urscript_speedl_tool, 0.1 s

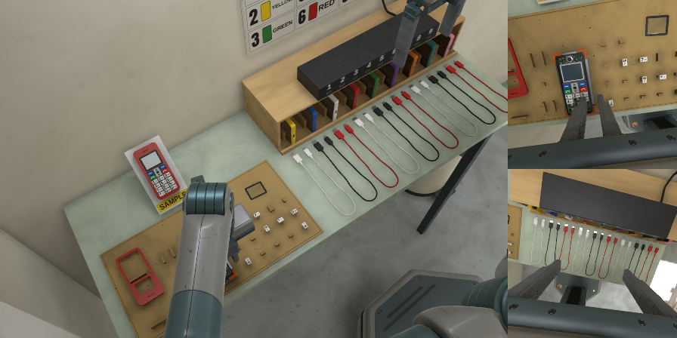R 306 628 679, 0 100 0, 80 0 60, 128. L -117 862 310, -1 100 0, 85 1 53, 23. Base. Camera 904, -6 85 53, 100 7 0

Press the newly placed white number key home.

speedl(in_tool([0.003, -0.004, 0.001, 0.00, 0.00, 0.00]), a=5) # right
rq_move(0) # right
speedl(in_tool([0.028, 0.016, -0.046, -0.02, -0.05, 0.25]), a=5) # left
rq_move(210) # left
set_base([0.000, 0.000, 0.00])
